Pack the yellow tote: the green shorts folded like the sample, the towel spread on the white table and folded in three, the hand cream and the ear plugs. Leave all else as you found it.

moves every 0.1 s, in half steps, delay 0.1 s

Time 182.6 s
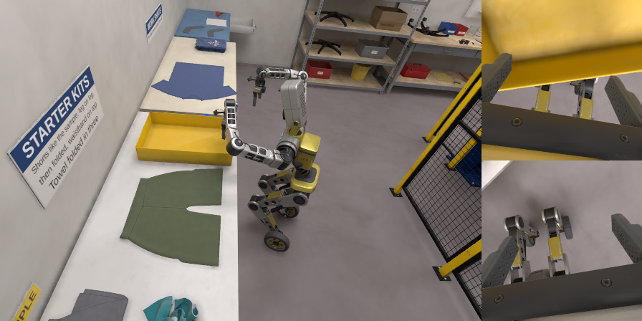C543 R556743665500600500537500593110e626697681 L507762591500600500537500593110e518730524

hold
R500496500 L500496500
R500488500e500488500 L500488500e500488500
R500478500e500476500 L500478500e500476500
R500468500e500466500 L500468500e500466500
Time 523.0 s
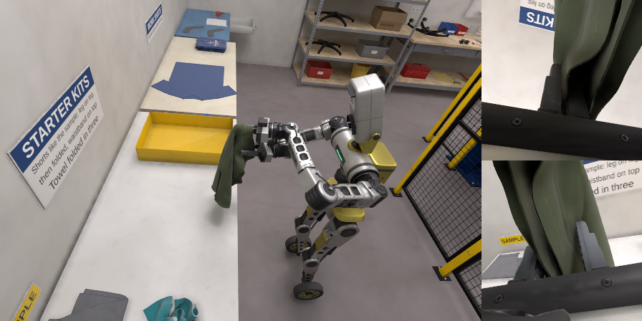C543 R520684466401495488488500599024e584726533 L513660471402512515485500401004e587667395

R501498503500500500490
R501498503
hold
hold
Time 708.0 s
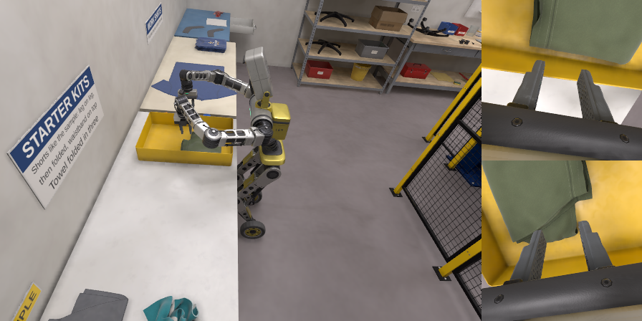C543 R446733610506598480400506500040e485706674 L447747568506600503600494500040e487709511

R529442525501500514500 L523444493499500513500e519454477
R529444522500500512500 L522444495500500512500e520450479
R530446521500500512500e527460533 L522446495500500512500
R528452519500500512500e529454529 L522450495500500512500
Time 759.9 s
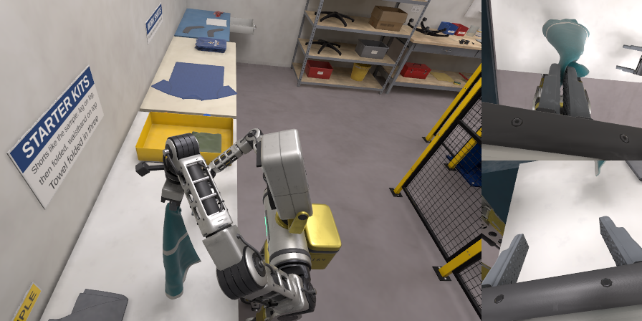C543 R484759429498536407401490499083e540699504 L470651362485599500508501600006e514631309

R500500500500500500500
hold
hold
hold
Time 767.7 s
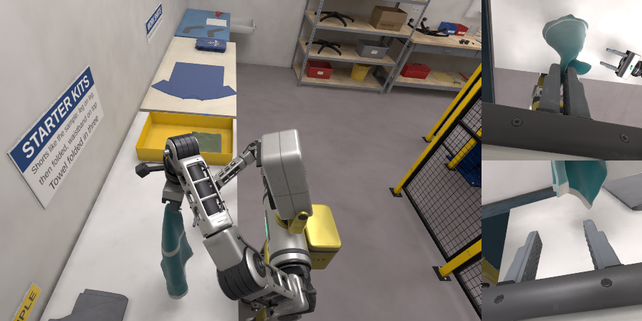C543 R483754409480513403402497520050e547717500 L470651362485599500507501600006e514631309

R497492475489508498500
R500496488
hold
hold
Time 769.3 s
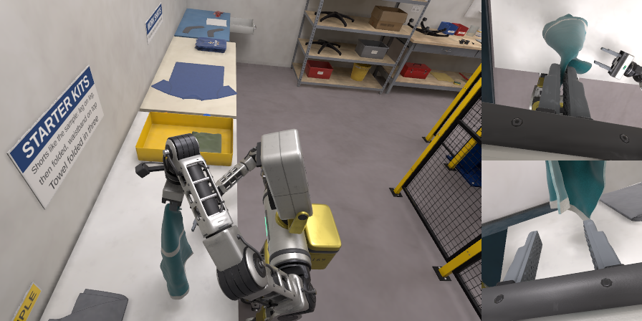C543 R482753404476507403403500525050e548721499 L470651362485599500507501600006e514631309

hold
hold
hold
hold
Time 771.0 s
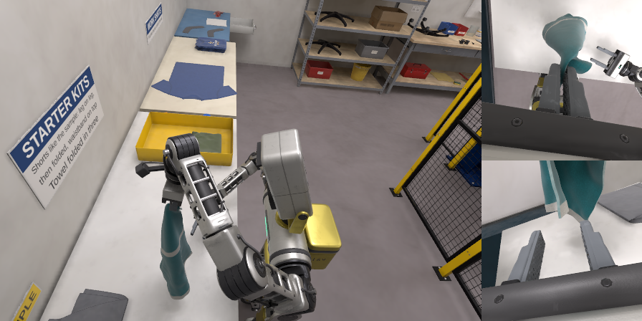C543 R480754398470507405405500530040e549728495 L470651362485599500507501600006e514631309

R484502457500510500500e496538476
R484500457e487534476
R487502457500502500496e481530474
R485502460
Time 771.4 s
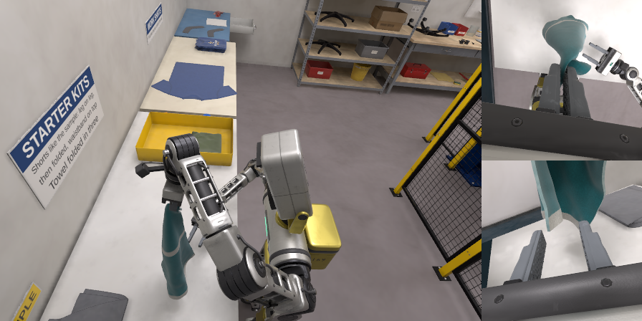C543 R477754389466507406406500535036e547735489 L470651362485599500507501600006e514631309

R485502463
R487500468
R489500472
R493500484
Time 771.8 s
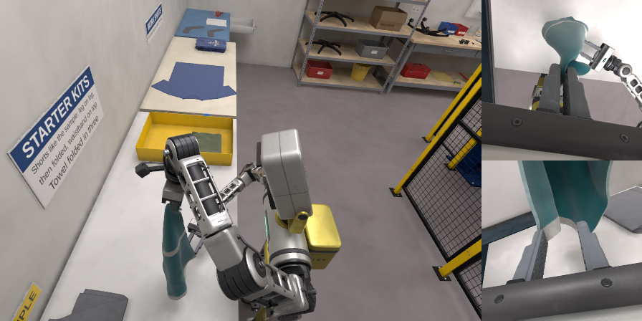C543 R475754381465507406406500535036e541738486 L470651362485599500507501600006e514631309

hold
hold
hold
hold
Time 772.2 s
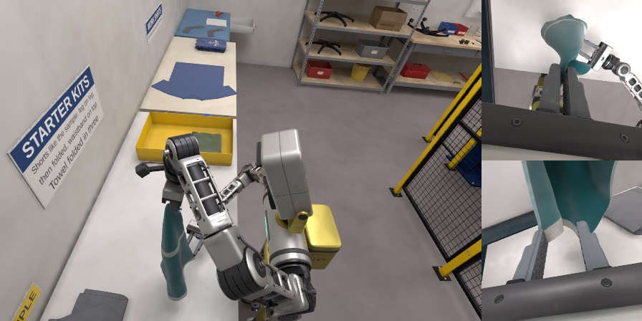C543 R474754381465507406406500535036e541739485 L470651362485599500507501600006e514631309

hold
hold
hold
hold
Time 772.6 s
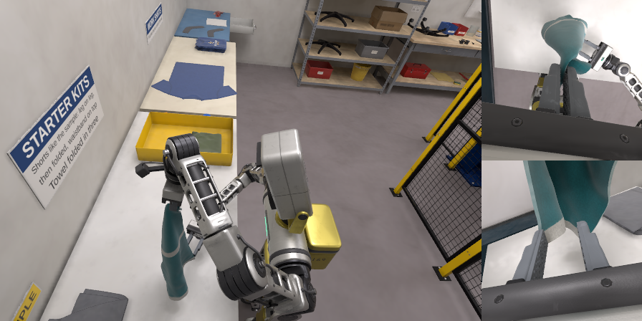C543 R474754381465507406406500535036e541739485 L470651362485599500507501600006e514631309

hold
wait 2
R504500509500502500509
R509500520500502500522
R514500527500500500500
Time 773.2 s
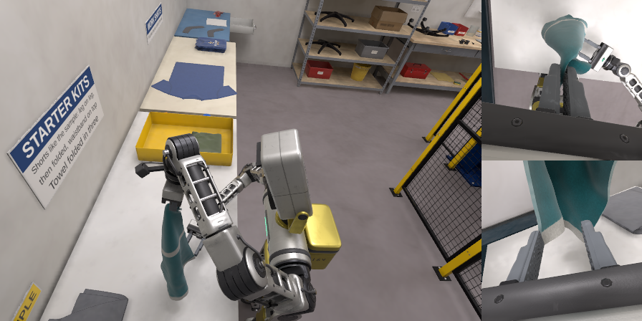C543 R475754383465507407407500535058e543738486 L470651362485599500507501600006e514631309

R516500531500500500513
R517500534
R516500531500500500509
R514500527e528494508
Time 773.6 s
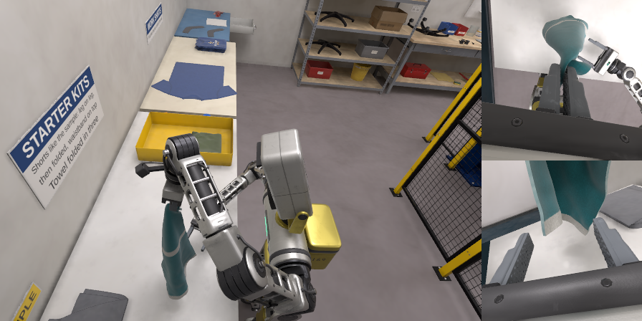C543 R478754390465507407407500535080e549735490 L470651362485599500507501600006e514631309

R511500523
hold
R502500504
hold
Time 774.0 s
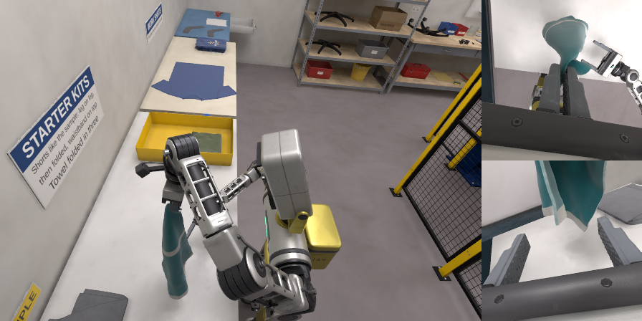C543 R480754393465507407406500535080e553735491 L470651362485599500507501600006e514631309

hold
hold
hold
hold
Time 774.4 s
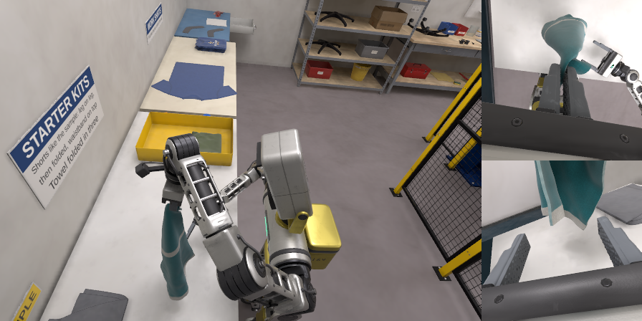C543 R480754393465507407406500535080e553735491 L470651362485599500507501600006e514631309

hold
hold
hold
hold
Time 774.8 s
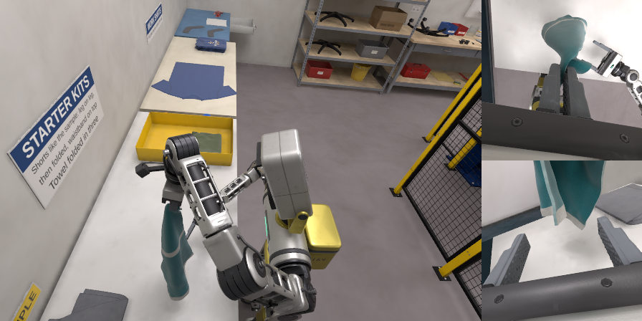C543 R480754393465507407406500535080e553735491 L470651362485599500507501600006e514631309

hold
hold
hold
hold
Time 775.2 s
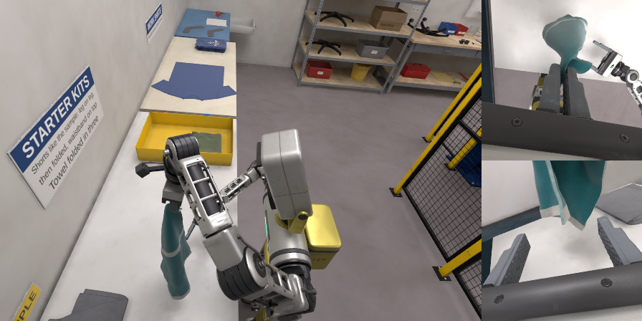C543 R480754393465507407406500535080e553735491 L470651362485599500507501600006e514631309

hold
hold
hold
hold
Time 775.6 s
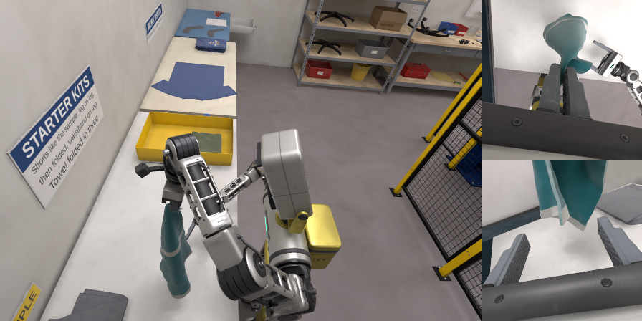C543 R480754393465507407406500535080e553735491 L470651362485599500507501600006e514631309

hold
hold
hold
hold
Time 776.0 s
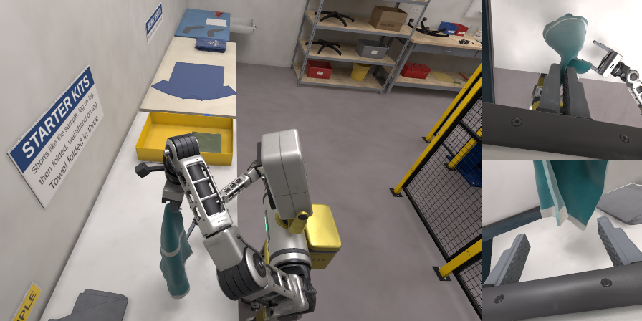C543 R480754393465507407406500535080e553735491 L470651362485599500507501600006e514631309

hold
hold
hold
hold
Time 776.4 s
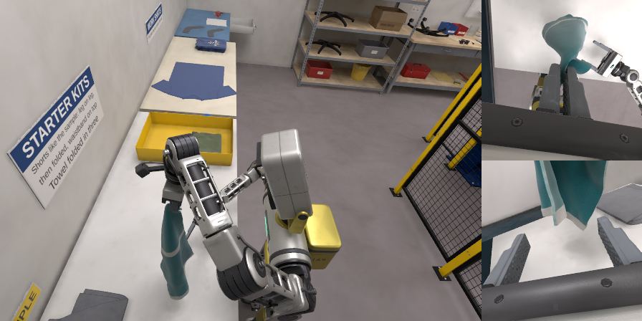C543 R480754393465507407406500535080e553735491 L470651362485599500507501600006e514631309

hold
hold
hold
hold
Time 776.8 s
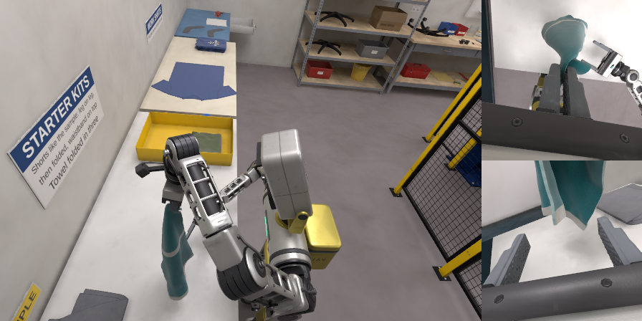C543 R480754393465507407406500535080e553735491 L470651362485599500507501600006e514631309

hold
hold
hold
hold
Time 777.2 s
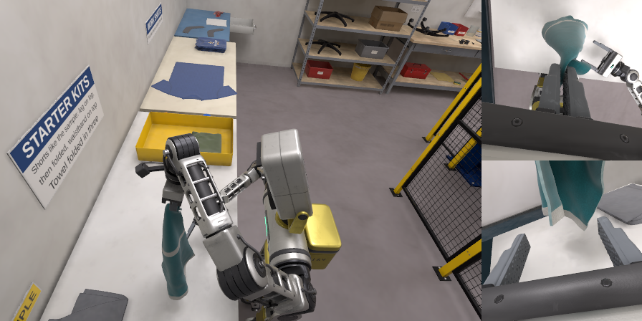C543 R480754393465507407406500535080e553735491 L470651362485599500507501600006e514631309

hold
hold
hold
hold
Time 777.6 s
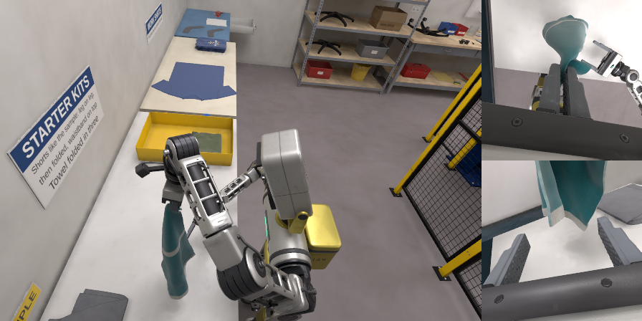C543 R480754393465507407406500535080e553735491 L470651362485599500507501600006e514631309

hold
hold
hold
hold
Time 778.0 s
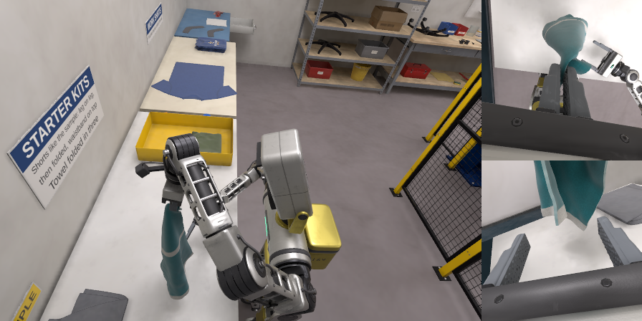C543 R480754393465507407406500535080e553735491 L470651362485599500507501600006e514631309

hold
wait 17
R499500490500500500503
R498500480500498500493
R496498472
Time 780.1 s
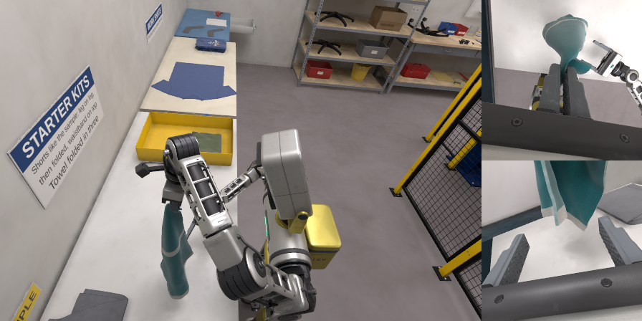C543 R480754392465507407406500535078e551736490 L470651362485599500507501600006e514631309

R494498468500500500494
R492500467
R490500466500500500493
R489500468
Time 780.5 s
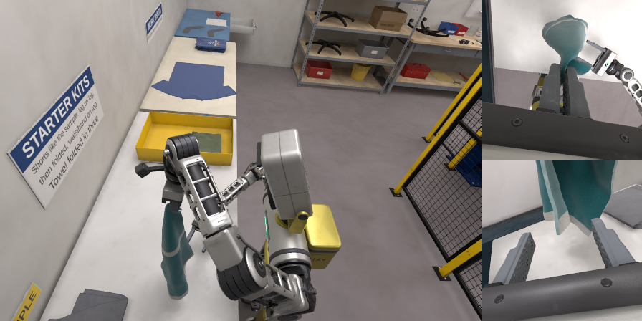C543 R479754385465507406406500535060e547739487 L470651362485599500507501600006e514631309

R488500469501500498495
R489500472
R490500478
R496500488
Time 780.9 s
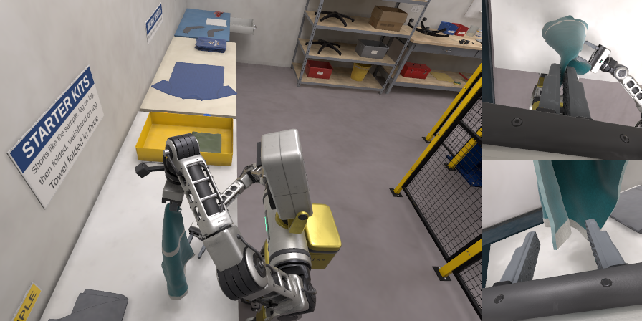C543 R476754378465507406406500535055e541740484 L470651362485599500507501600006e514631309

hold
hold
hold
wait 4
R497498493499500502490
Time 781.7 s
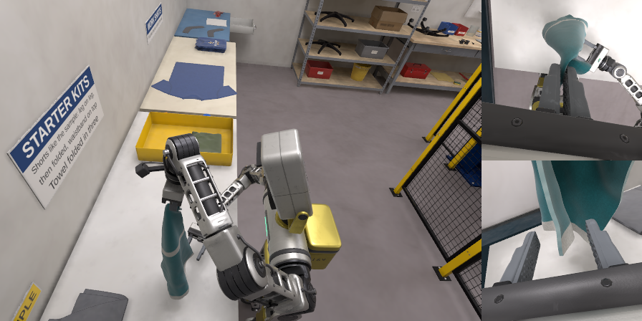C543 R476754377465507406406500535055e541740484 L470651362485599500507501600006e514631309

R496496488499500502480
R497496486
R497496486
hold
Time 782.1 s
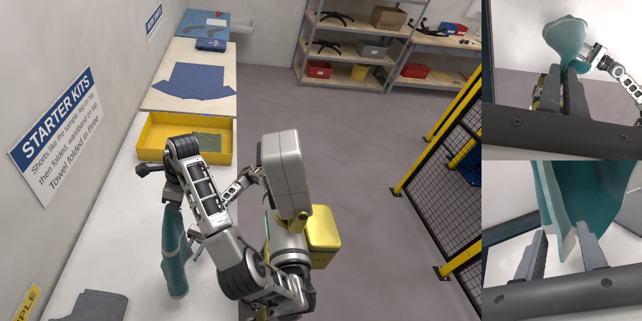C543 R475753375465507406406500535035e539741483 L470651362485599500507501600006e514631309

R499498497
hold
hold
R500500500500500500465
hold
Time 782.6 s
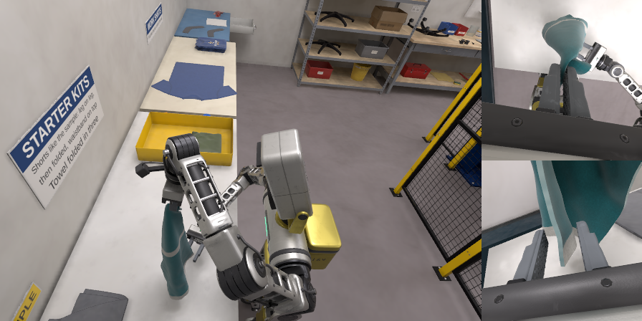C543 R475753374465507406406500535033e538741483 L470651362485599500507501600006e514631309

hold
hold
hold
hold
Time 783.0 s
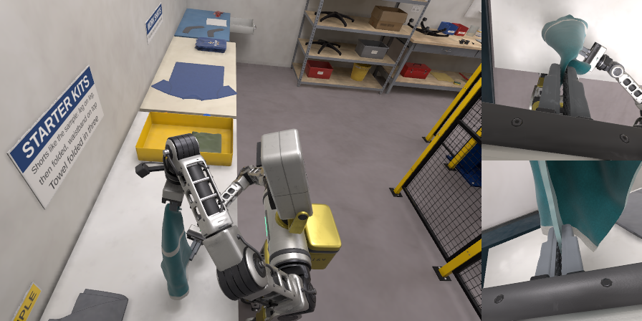C543 R475753374465507406406500535003e538741483 L470651362485599500507501600006e514631309

hold
hold
hold
hold
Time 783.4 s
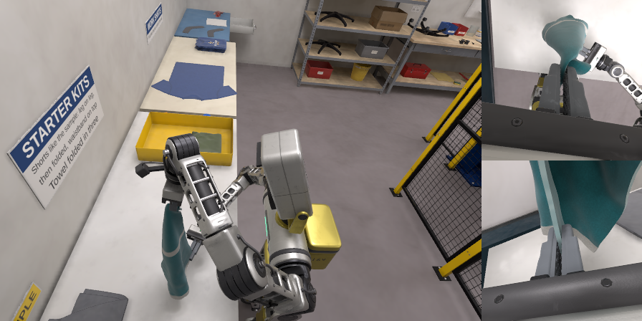C543 R475753374465507406406500535003e538741482 L470651362485599500507501600006e514631309

hold
hold
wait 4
R502500515503498499500 L503504499501494498500
R503500533505498499500e502472527 L504510498501490498500
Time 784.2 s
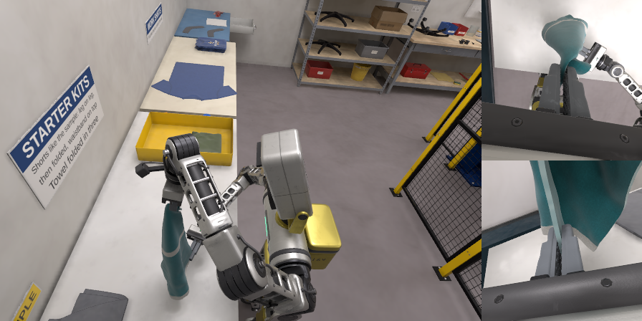C543 R475753374466507406406500534003e538740483 L470651362485599500507501600006e514631309

R505498541508496498500e504464535 L505512496502486497500
R506496544508496498500e508464533 L507512497502486497500
R506496544509496496500 L508514495504484498500
R507496546509496496500 L509516496503484499500
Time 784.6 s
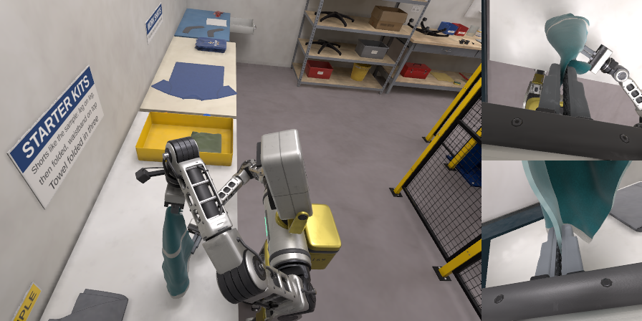C543 R476753383468513406405499532003e540732491 L471654361487599500497499600006e515631307

R507494549511496497500 L509516494502482497500e508496486
R509492550511494497500 L510516495502482497500
R508490552511494497500 L510516495502482497500
R510490553512494496500 L512518496502480497500
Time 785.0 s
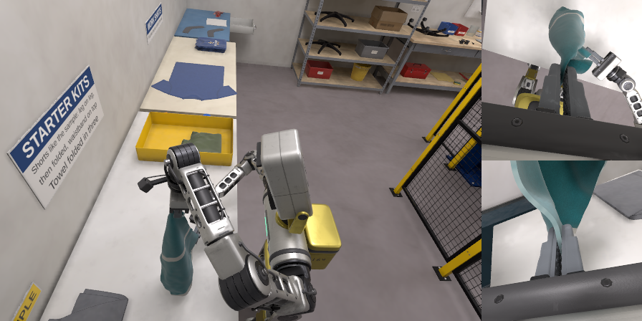C543 R478751394471521407404499529003e543722497 L473657360489599500484498599006e516631304

R510486553514494497500 L512520496502478497500
R512484554514494497500 L513520494502478497500
R513484555515494495500 L514520492503478495500
R514484553515494495500 L514520492503476495500
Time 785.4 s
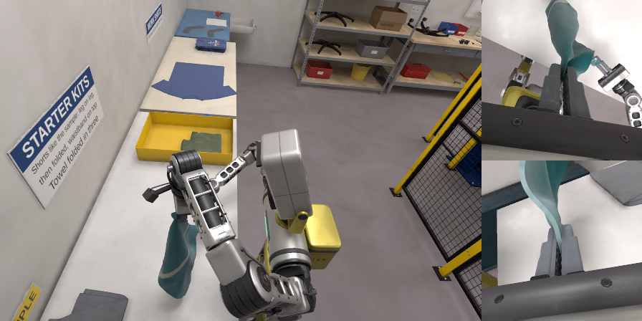C543 R480748406476532408403499525003e546709503 L476662359491600500468497595006e517631300

R516482554515494495500 L516522493500476496500
R519480554516492496500 L517522492500476496500
R521478553519492495500 L519522493500476496500
R521476553519492495500 L519524493500474496500e512496488
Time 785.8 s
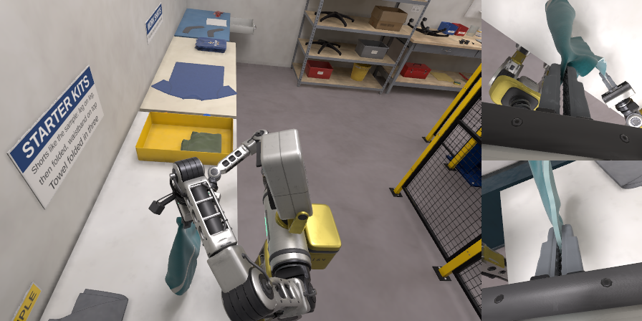C543 R484744417481543412402499521003e550694506 L479666357495600500452497588006e518632297

R523474554518492494500 L520524494500472493500e513496489
R525470555520492494500 L523526493500472493500
R524466557522492495500e526432492 L525526494500472493500
R523462554522492495500 L527526493500472493500
